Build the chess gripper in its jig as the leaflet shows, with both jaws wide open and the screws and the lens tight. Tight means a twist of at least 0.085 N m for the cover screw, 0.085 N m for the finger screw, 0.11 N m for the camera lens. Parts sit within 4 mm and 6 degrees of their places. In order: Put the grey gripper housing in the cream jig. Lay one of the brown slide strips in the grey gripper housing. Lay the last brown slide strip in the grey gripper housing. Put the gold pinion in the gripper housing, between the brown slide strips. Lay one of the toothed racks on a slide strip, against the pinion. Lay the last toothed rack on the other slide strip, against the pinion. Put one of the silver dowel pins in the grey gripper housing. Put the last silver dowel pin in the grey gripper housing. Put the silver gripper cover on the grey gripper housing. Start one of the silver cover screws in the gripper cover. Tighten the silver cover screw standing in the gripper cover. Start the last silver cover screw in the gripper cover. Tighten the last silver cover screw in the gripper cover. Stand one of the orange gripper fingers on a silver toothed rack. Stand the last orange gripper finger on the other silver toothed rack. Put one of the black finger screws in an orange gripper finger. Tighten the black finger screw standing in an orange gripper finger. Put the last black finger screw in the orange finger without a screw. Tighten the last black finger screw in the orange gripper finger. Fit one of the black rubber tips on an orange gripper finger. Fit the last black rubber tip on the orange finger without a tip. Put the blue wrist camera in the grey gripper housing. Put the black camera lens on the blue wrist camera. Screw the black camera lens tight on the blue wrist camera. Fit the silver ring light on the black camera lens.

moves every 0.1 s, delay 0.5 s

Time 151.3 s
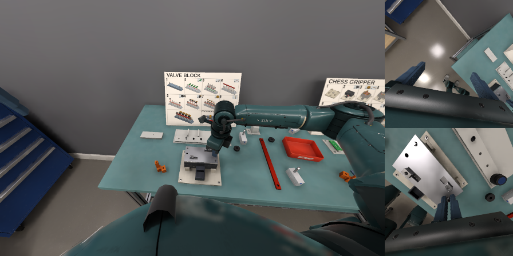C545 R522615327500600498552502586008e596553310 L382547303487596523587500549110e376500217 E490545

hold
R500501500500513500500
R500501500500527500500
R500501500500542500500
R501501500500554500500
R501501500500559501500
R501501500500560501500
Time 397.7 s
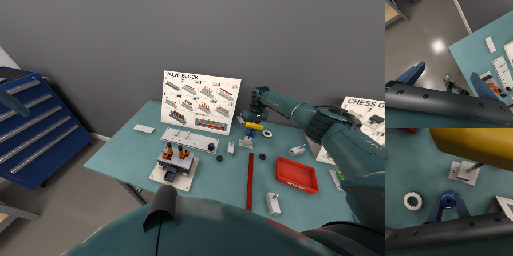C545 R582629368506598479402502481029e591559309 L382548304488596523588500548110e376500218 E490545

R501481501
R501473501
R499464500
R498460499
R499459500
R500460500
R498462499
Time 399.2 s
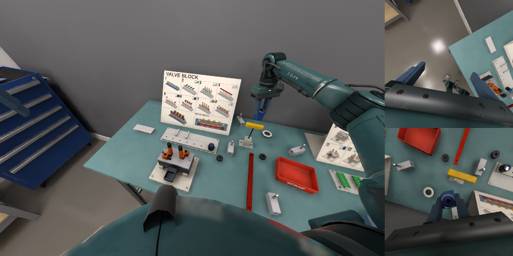C545 R580593366506598480403501475029e600545307 L382548304488596523588500548110e376500218 E490545

R458495466503465503500
R455498468503463503500
R453500470503461503500
R452502472502461501500
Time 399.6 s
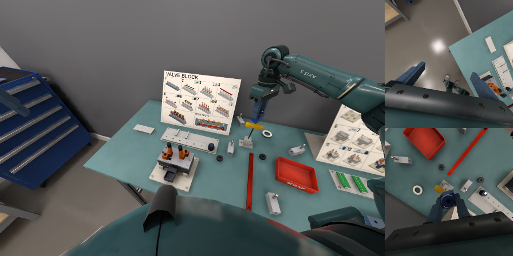C545 R568585350506599488420498440029e609542300 L382548304488596523588500548110e376500218 E490545

R452502473502461500500e472498522
R452501473503461500500e469487522
R452500473503462500500e466487522
R453502474503464499500
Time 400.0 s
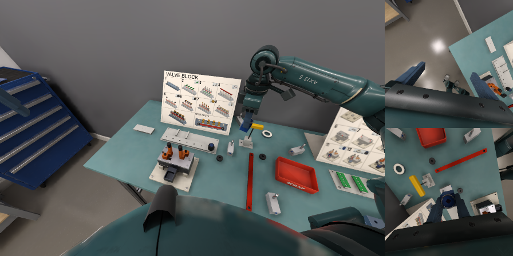C545 R550582336506600496460499408029e609542301 L382548304488596523588500548110e375500218 E490545

R454506477503466498500e456495521
R457511482503470497500e456491517
R460516486502474497500e456496514
R462521490502478497500e457504510
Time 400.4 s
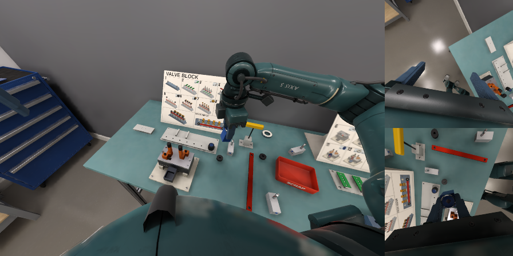C545 R530582324506600504518503402029e597540309 L382548304488596523588500548110e376500218 E490545

R463524493502481498500
R464526494502482498500
R464525495502482498500
R465524495502483497500
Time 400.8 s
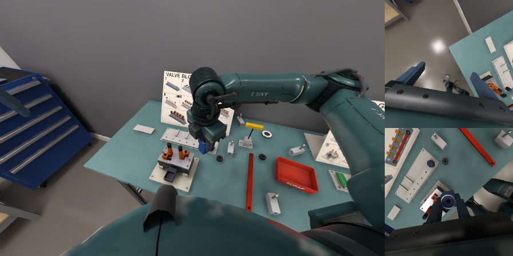C545 R509586315505599512564505423029e579537318 L382548304487596523588500548110e375500218 E490545

R468524496502485497500
R476523497502488498500
R485523498501492499500
R493522499
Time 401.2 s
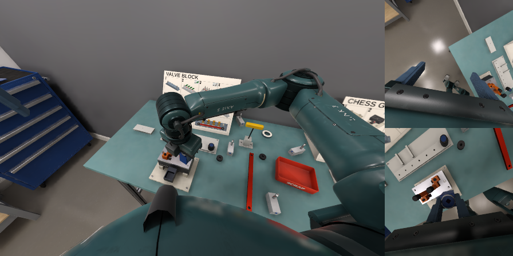C545 R492595312506599516584504446029e560540321 L382548304488596523588500548110e376500218 E490545

R498521499
R500517500
R500512500
R500507500
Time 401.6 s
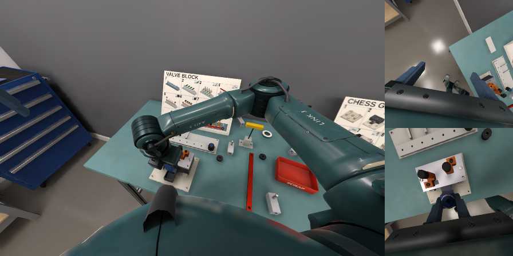C545 R479606310506598520594501467029e545544320 L382548304488596523588500548110e376500218 E490545

hold
hold
hold
hold
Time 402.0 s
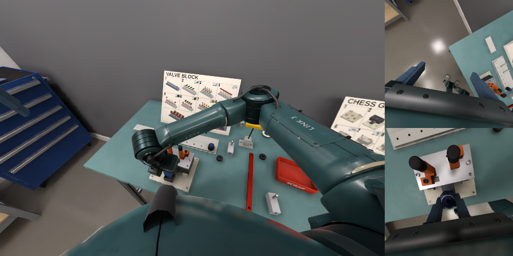C545 R477615309506598520595501470029e543549320 L382548304488596523588500548110e376500218 E490545

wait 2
R500500500501500500500
hold
R500500499501499500500
R500502499
R500503499
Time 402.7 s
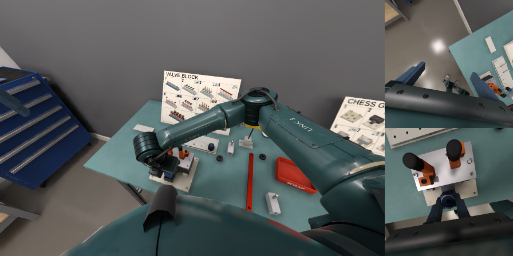C545 R477617309506598520595501469029e543550319 L382548304488596523588500548110e376500218 E490545

R500504499501500499500
R500505499
R500506500
R500506500
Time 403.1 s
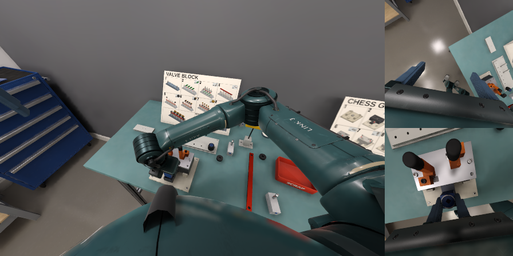C545 R477617309506597522595501470029e543550319 L382548304488596523588500548110e376500218 E490545

R501505501
R500505500
R500505500
R500505500
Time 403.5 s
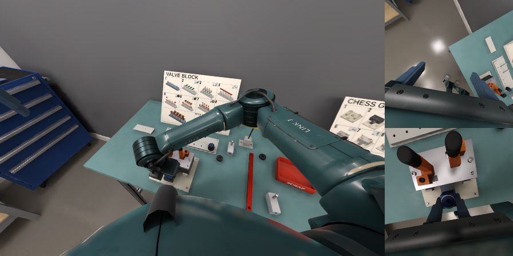C545 R477619309506597523595501470029e542551319 L382548304488596523588500548110e376500218 E490545

R500504500
R500503500
hold
hold
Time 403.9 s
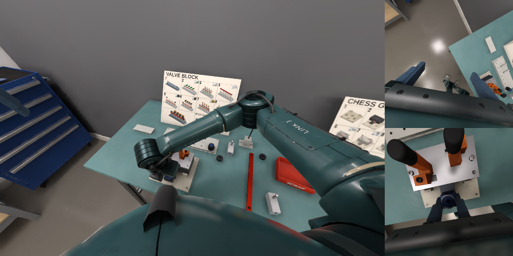C545 R477621309506597523595501470029e542552319 L382548304488596523588500548110e376500218 E490545

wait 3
R500501500500500500515
R500501500500500500511
hold
hold
R500500500
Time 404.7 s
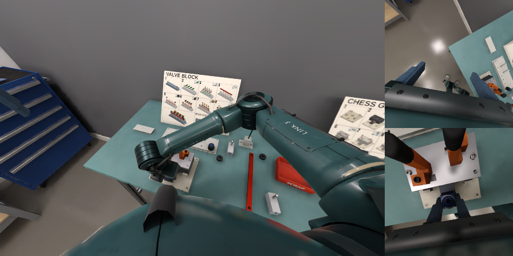C545 R476623309506597523595501470029e541553319 L382548304488596523588500548110e375500218 E490545

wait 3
R501497500
R501493500
R500485500
R500478500
R504471503499501501500
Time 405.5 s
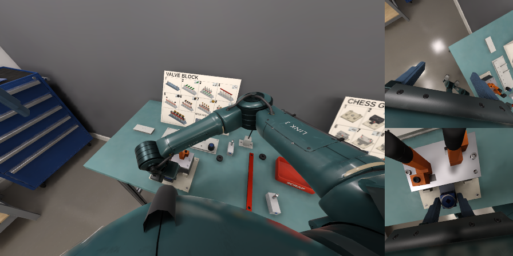C545 R477623309506597523595501470040e542553319 L382548304488596523588500548110e376500218 E490545

R508466506499502501505
R514463512498504501500
R519462516498506502500
R523464518497507502500
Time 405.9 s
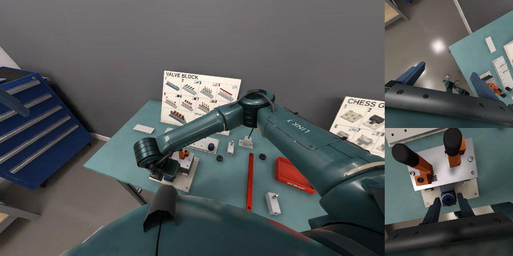C545 R477618309506597523595501470040e542551319 L382548304488596523588500548110e376500218 E490545

R525467520497508502500
R527474523497509503500
R531482526496510503503
R535490529495512503500
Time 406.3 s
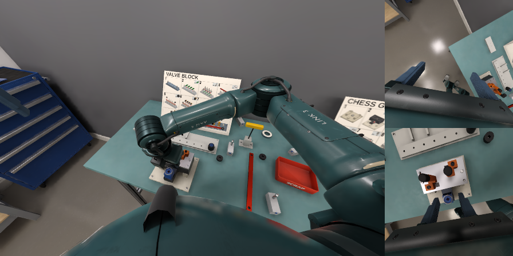C545 R481603313505598520594502466045e548543321 L382548304488596523588500548110e376500218 E490545

R537497531495513503500
R536507531496512503500
R533517529496511502503
R528526524496510501497
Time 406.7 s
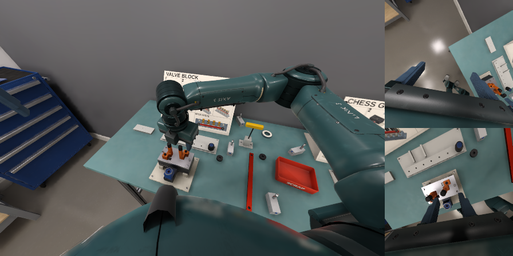C545 R493590322503599515589505454045e563537321 L382548304488596523588500548110e376500218 E490545

R522533520497508501500
R518540517498506501500
R517545515498505501500
R516542513498504501500
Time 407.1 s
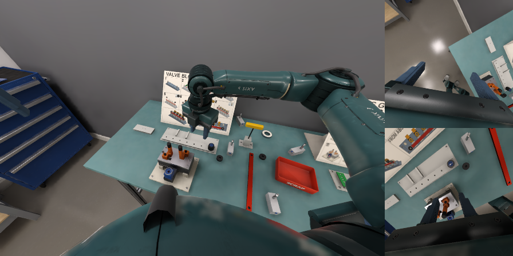C545 R509591335500600508579505439048e580538318 L382548304488596523588500548110e375500218 E490545

R514536510498504501500
R510524507
R506515504500501500500
R502506502500501500500
